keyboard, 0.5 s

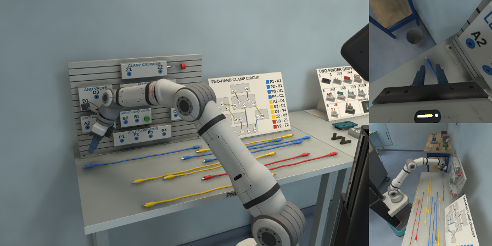R -355 520 1053, -45 89 3, 6 0 100, 27. Base. Camera 606, 0 37 93, 100 0 0

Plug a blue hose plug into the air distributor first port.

> a1 f32 s14 q8 j6
